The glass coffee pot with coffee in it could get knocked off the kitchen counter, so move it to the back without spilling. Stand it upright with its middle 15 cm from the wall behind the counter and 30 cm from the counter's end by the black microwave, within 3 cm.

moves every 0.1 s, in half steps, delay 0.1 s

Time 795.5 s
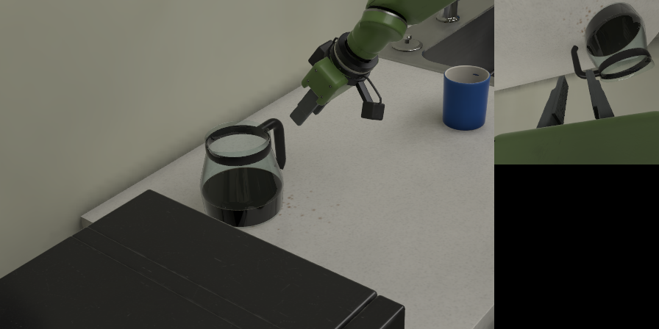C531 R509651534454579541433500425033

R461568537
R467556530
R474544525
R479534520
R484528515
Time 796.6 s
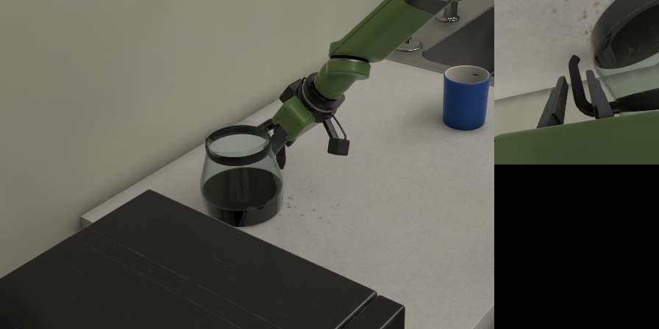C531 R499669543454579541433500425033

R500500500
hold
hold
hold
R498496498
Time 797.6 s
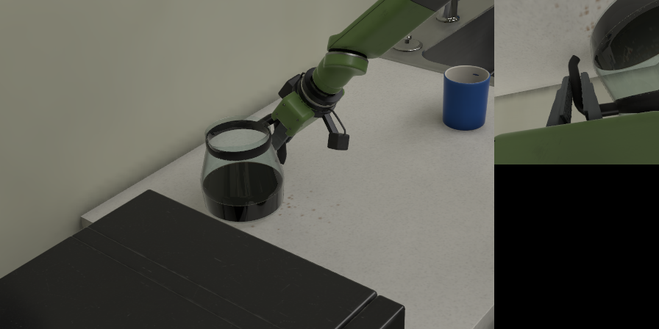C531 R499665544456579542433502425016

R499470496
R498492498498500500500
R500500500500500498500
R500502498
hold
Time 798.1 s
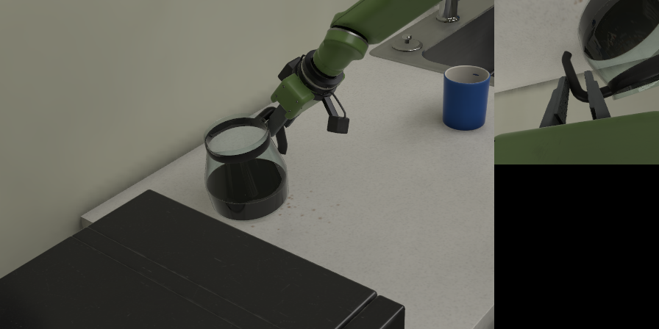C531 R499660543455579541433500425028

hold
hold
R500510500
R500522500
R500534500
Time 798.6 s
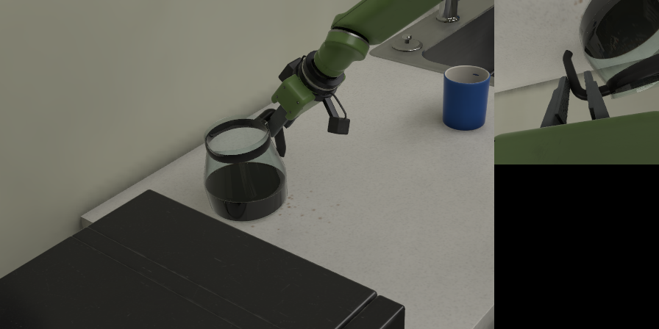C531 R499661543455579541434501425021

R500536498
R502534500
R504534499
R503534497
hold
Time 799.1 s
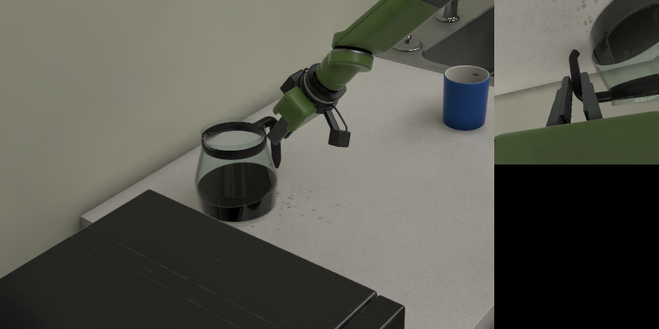C531 R499665544452577542433500425016

hold
R501532494495498495517
hold
hold
R499518496499500496500
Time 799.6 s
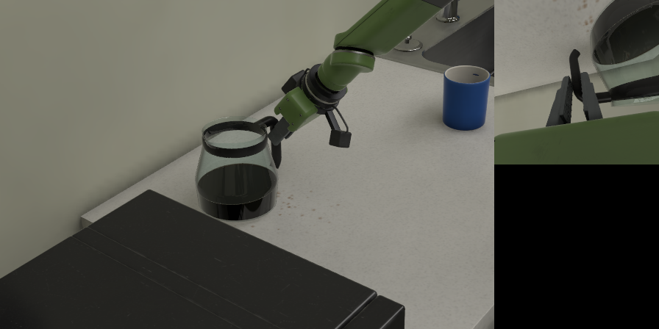C531 R499668543453578540434499425024

hold
hold
R502500502
R497500505500502500500
R492500510500504500500
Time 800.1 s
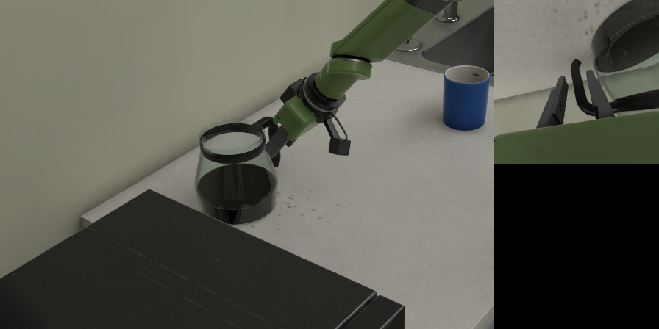C531 R499669543454579540434500425033

R487500512
R487500512500502500500
R492500508500502500500
hold
hold
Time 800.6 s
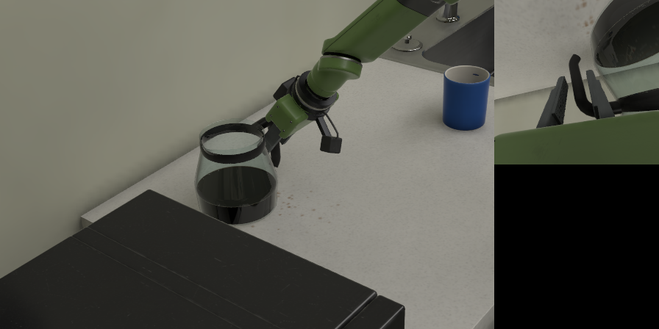C531 R497669546455579542432500427033

hold
R500500500500500500467
hold
hold
hold
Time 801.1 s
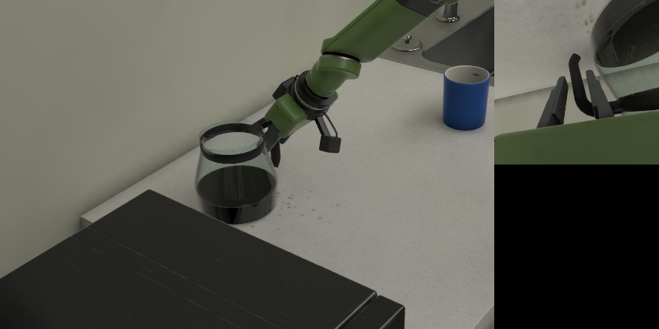C531 R497669546455579542432500427024

hold
hold
R498492498
R498484498
R498472498
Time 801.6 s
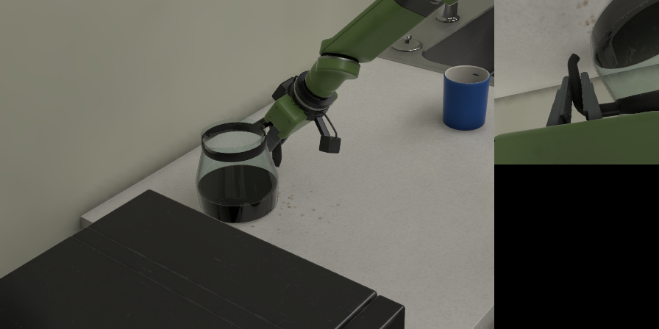C531 R497669546456579542432501427016

R497460495
R499454496497500505500
R499460496
R501476496
hold
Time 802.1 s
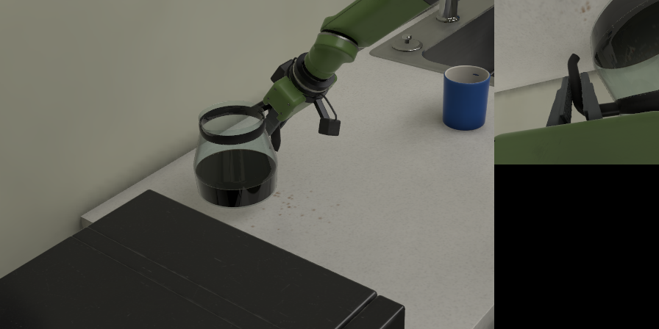C531 R497661546456579542432501427016

hold
hold
R500496498495500505500
hold
R504496509
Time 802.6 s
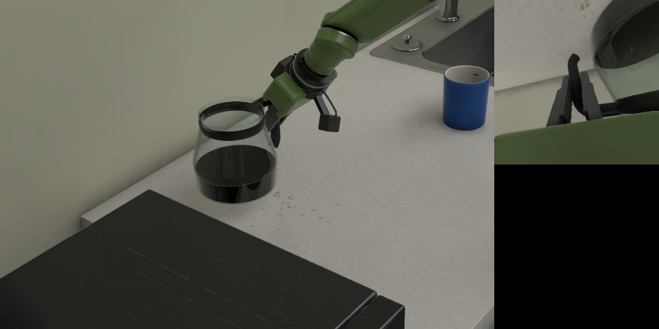C531 R497660546455579542432501427016

R510498521
R518498541
R524498557
R533498573
R539500584
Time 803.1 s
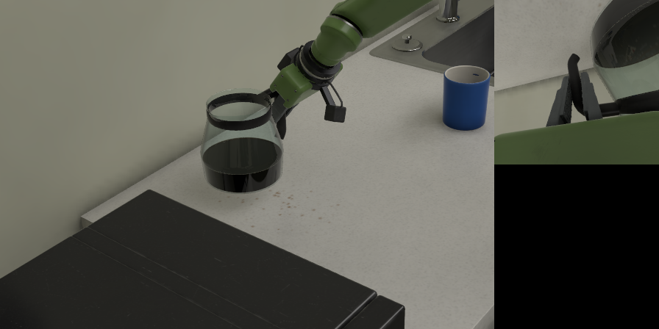C531 R500660554455579541432500426016

R536508578
R528520561
R517530534
R507534516497502503500
R500530500
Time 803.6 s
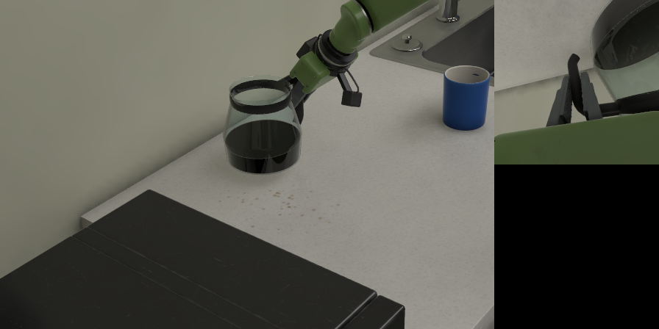C531 R508664572455579542432500427016

R497520495
R497508493
hold
hold
hold
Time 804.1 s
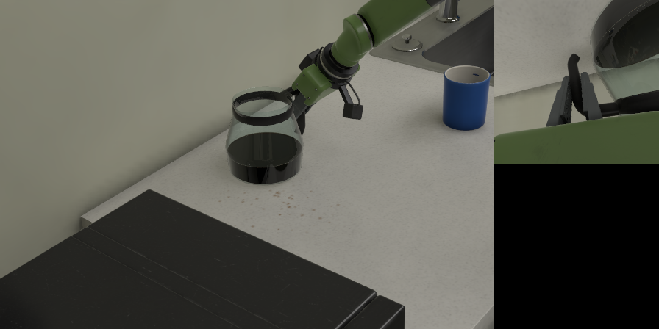C531 R509669572455579542432500427016

R497504497500498498517
hold
hold
hold
hold
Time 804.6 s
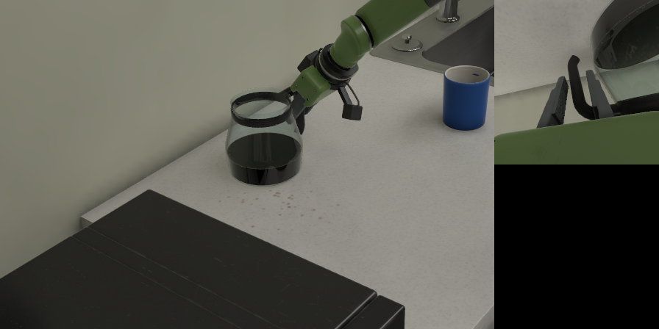C531 R508670572455579542432501427033

hold
R503494497
R508482490
R519466480
R529452470
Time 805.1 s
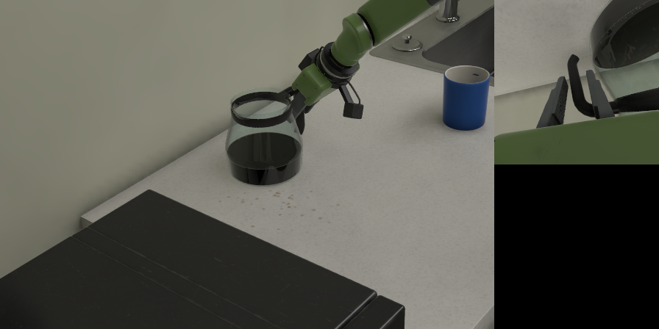C531 R509668571455579542432500427033

R537436463
R543420460
R541416464
R535416469
R526434475
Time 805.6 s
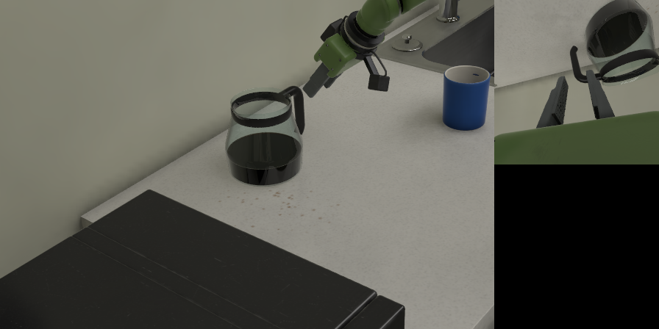C531 R518651562455579542432500427033

R518450483
R510472492
R504486499
hold
hold
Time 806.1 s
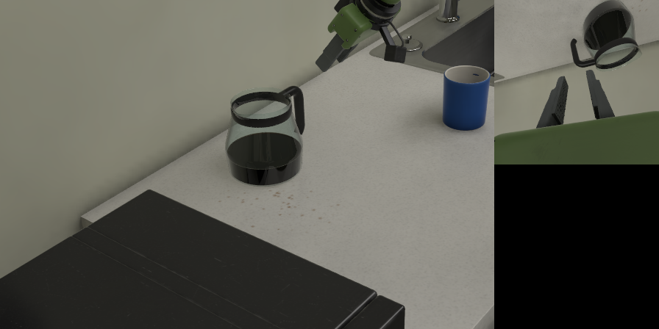C531 R522639559455579542432500427033

hold
hold
hold
hold
hold
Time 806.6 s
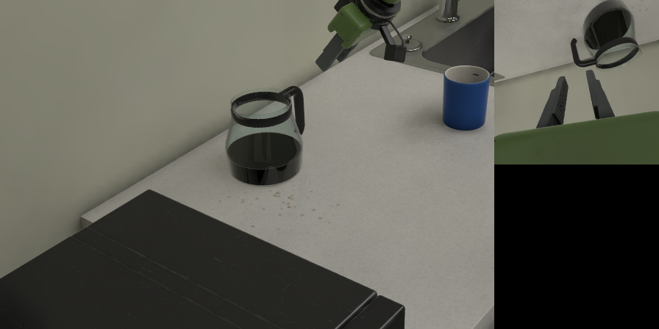C531 R522639559455579542432500427033

hold
hold
hold
hold
hold
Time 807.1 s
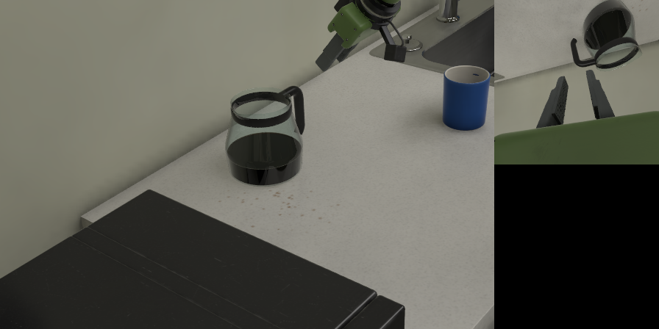C531 R522639559455579542432500427033

done
